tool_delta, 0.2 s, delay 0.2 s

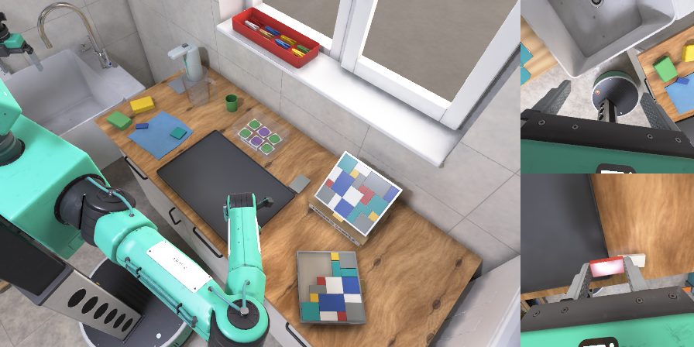R -53 1010 435, 0 100 0, 69 0 -73, 51. L -855 762 975, 0 100 0, 100 0 9, 110. Base. Camera 1065, 0 83 56, 100 0 0

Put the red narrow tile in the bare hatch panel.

R544587485499500466495 L500500500 B500500500
